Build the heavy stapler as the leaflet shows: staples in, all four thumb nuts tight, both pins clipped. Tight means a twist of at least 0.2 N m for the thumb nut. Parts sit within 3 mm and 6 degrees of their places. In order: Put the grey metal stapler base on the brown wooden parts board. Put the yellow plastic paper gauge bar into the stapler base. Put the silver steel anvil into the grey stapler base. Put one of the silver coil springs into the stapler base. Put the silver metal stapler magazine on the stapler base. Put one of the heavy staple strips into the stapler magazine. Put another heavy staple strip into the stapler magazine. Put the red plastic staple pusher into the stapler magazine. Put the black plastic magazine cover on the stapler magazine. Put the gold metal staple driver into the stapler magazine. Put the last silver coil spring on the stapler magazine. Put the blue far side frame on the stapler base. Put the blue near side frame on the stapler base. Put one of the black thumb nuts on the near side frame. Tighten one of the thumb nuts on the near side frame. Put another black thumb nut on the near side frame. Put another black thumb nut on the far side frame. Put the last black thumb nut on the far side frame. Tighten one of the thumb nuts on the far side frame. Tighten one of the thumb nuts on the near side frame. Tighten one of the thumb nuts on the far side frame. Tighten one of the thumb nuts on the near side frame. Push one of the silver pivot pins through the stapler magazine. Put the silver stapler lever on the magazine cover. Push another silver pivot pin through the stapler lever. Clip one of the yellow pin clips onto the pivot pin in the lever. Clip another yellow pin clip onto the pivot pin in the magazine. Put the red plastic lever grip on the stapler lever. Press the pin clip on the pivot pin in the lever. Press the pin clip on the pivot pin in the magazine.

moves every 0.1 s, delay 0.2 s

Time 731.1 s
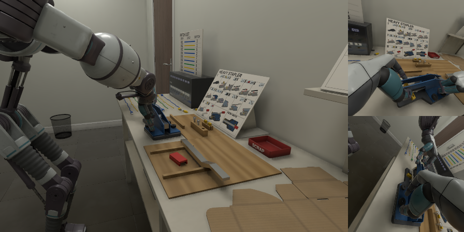C517 R478580487525597504485500599019t522530654i523586655m509554590e423478370 L470568537521571433405500470017t521468653i523416655m509445593e393516673

hold
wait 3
R500500500500500499500
R499500501500502497500
R498501501501504495500
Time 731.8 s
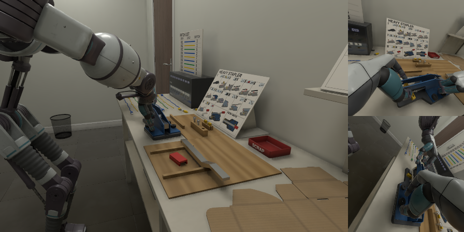C517 R478580487526597504485500599019t522531654i523585655m509555593e423478370 L470568537521571433405500470017t521468653i523416655m509445593e393516673

R498502501502505493500
R497502500503506491500
R496503500503507490500
R496503501503507490500
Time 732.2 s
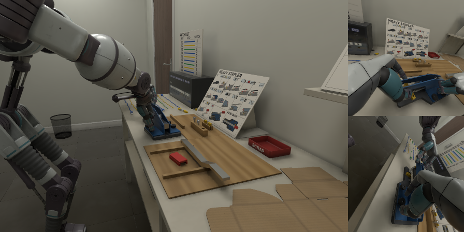C517 R478581487533594504491499600019t522531654i523585655m509555593e421478369 L470568537521571433405500470017t521468653i523416655m509445593e393516673

R497503501503507490500
R498503501
R499504500501502497500
R501503501
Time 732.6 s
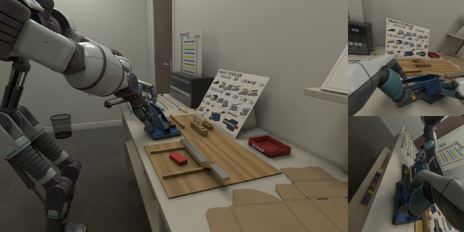C517 R477582488545589503500496600019t522531654i523585655m509555593e415484366 L470568537521571433405500470017t521468653i523416655m509445593e393516673

R500503500500500499500
hold
hold
hold
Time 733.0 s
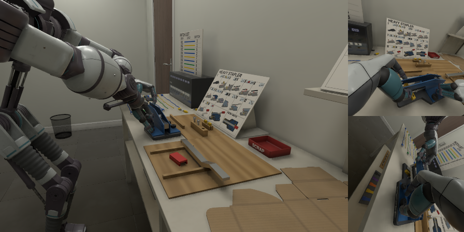C517 R477583488547588503501496600019t522531654i523585655m509555593e414487365 L470568537521571433405500470017t521468653i523416655m509445593e393516673

hold
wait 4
R500500500500499501500
R500500500499496502500e508489503
R501499500499493504500
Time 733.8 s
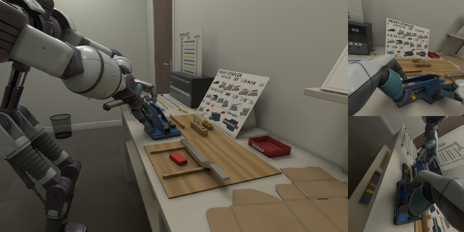C517 R477583488547588503500496600019t522531654i523585655m509555593e414487365 L470568537521571433405500470017t521468653i523416655m509445593e393516673

R502499499499490506500
R503498499499489506500
R503499498498489506500e516480511
R503500499498489507500
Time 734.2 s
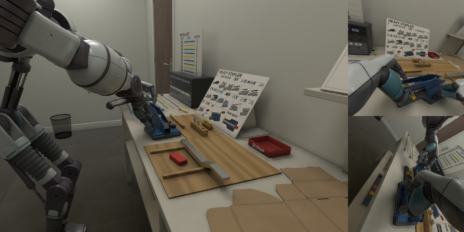C517 R477583487541591508490496599019t522531654i523585655m509555593e418480367 L470568537521571433405500470017t521468653i523416655m509445593e393517673

R502499499498488508500e506508504
R501499499498487508500
R501499499498487508500
R502499500498486507500
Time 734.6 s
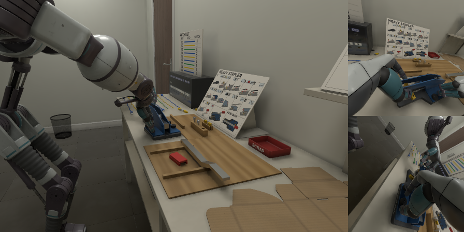C517 R478583487531594511474497597019t522531654i523585655m509555593e423476370 L470568537521571433405500470017t521468653i523416655m509445593e393517673

R502500501496486507500
R502501501495487507500
R503500501495487507500
R502501500496487507500
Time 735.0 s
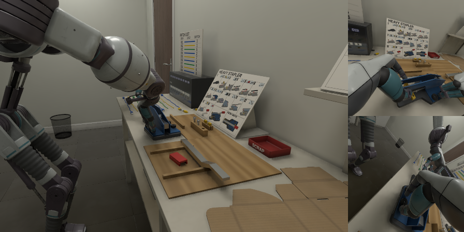C517 R477582487520597513456497590019t522531654i523585655m509555593e427479373 L470568537521571433405500470017t521468653i523416655m509445593e393517673

R502500501496487507500
R502501501495487507500
R502501501495488506500e521497522
R502501501496490505500
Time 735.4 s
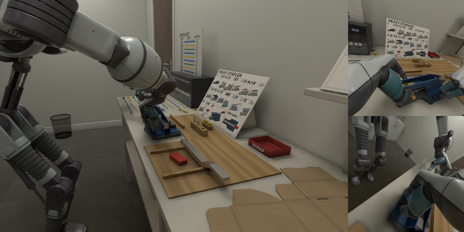C517 R478583487508599510441497580019t522531654i523585655m509555593e435480380 L470568537521571433405500470017t521468653i523416655m509445593e393517673

R501500500497493504500
R500502499498495503500
hold
hold
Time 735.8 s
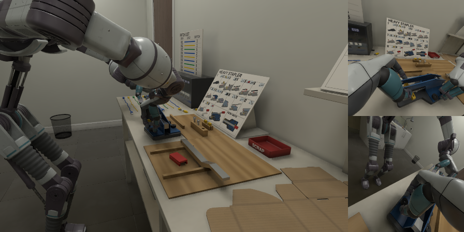C517 R478583487500600506431496572019t522531654i523585655m509555593e441480386 L470569537521571433405500470017t521468653i523416655m509445593e393516673

hold
hold
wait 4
R499501501498500498500
R499501502496500497500
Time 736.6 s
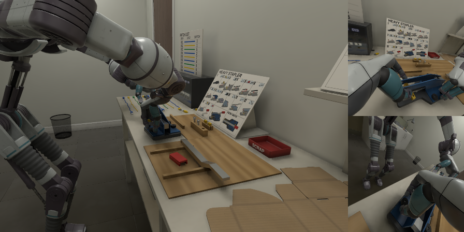C517 R478583487500600506430496571019t522531654i523585655m509555593e442480387 L470568537521571433405500470017t521468653i523416655m509445593e393516673

R499501502496500496500
R500501501497501496500
hold
R500500500499500499500
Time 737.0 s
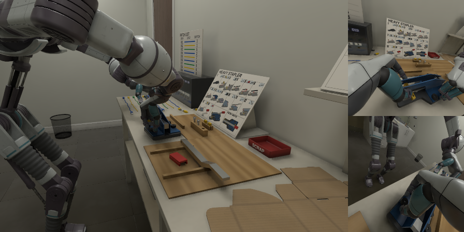C517 R478583487504600501430502571019t522531654i523585655m509555593e443479388 L470568537521571433405500470017t521468653i523416655m509445593e393516673

Ri499500500
hold
hold
Rt500504500i500497500
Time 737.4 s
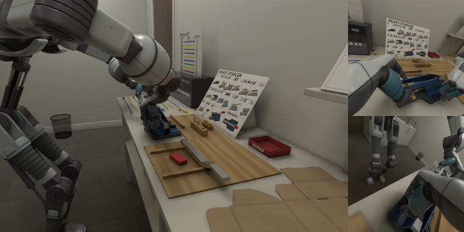C517 R478583487505600500430504572019t522531654i523585655m509555593e443478388 L470568537521571433405500470017t521468653i523416655m509445593e393516673

Rt500506500i501495500
hold
Rt500500499i501495500
Ri500495500
hold
